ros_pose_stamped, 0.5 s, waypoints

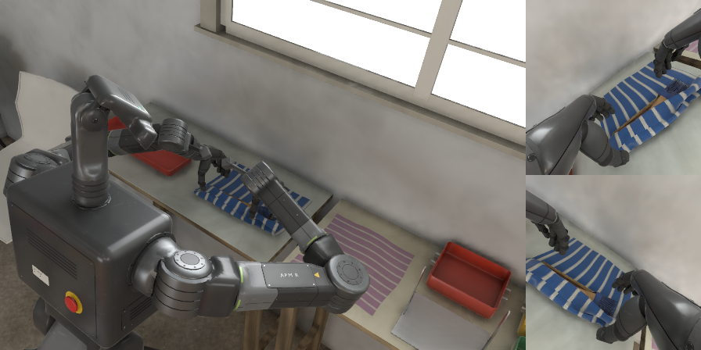R 501 -98 847, 0 15 -99, 100 9 2, 80, tips 15 -1 124, 21 94 126, 4 94 125, -12 95 122, -27 95 107. L 497 68 848, 0 -15 -99, -99 11 -1, 72, tips 15 -3 124, 21 -90 125, 4 -90 125, -13 -91 121, -27 -92 108. Base. Camera -319 -608 1757, 65 41 -64, 58 -81 7
right_pose: {position: {x: 0.5006, y: -0.0982, z: 0.8468}, orientation: {x: -0.672, y: -0.736, z: -0.058, w: 0.051}}
right_gripper: {position: 0.0796}
right_thumb: {thumb_x: 0.0148, thumb_y: -0.0006, thumb_z: 0.1244}
right_index: {index_x: 0.0206, index_y: 0.0937, index_z: 0.1256}
right_middle: {middle_x: 0.0039, middle_y: 0.0942, middle_z: 0.1252}
right_ring: {ring_x: -0.0124, ring_y: 0.0949, ring_z: 0.1218}
right_little: {little_x: -0.0274, little_y: 0.0955, little_z: 0.1068}
left_pose: {position: {x: 0.4966, y: 0.0681, z: 0.8484}, orientation: {x: 0.664, y: -0.744, z: 0.054, w: 0.050}}
left_gripper: {position: 0.0723}
left_thumb: {thumb_x: 0.0146, thumb_y: -0.0031, thumb_z: 0.1243}
left_index: {index_x: 0.0208, index_y: -0.0904, index_z: 0.1250}
left_middle: {middle_x: 0.0038, middle_y: -0.0904, middle_z: 0.1252}
left_ring: {ring_x: -0.0128, ring_y: -0.0906, ring_z: 0.1214}
left_little: {little_x: -0.0274, little_y: -0.0925, little_z: 0.1080}
base: {forward: 0.0000, left: 0.0000, turn_left: 0.000}

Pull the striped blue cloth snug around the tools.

right_pose: {position: {x: 0.4989, y: -0.1020, z: 0.8573}, orientation: {x: -0.672, y: -0.736, z: -0.057, w: 0.052}}
right_gripper: {position: 0.0794}
right_thumb: {thumb_x: 0.0149, thumb_y: -0.0003, thumb_z: 0.1243}
right_index: {index_x: 0.0206, index_y: 0.0939, index_z: 0.1255}
right_middle: {middle_x: 0.0040, middle_y: 0.0944, middle_z: 0.1252}
right_ring: {ring_x: -0.0124, ring_y: 0.0951, ring_z: 0.1218}
right_little: {little_x: -0.0273, little_y: 0.0957, little_z: 0.1068}
left_pose: {position: {x: 0.4947, y: 0.0725, z: 0.8582}, orientation: {x: 0.664, y: -0.744, z: 0.053, w: 0.051}}
left_gripper: {position: 0.0721}
left_thumb: {thumb_x: 0.0147, thumb_y: -0.0032, thumb_z: 0.1243}
left_index: {index_x: 0.0207, index_y: -0.0905, index_z: 0.1248}
left_middle: {middle_x: 0.0038, middle_y: -0.0900, middle_z: 0.1251}
left_ring: {ring_x: -0.0127, ring_y: -0.0908, ring_z: 0.1214}
left_little: {little_x: -0.0271, little_y: -0.0920, little_z: 0.1083}
base: {forward: 0.0000, left: -0.0001, turn_left: 0.000}
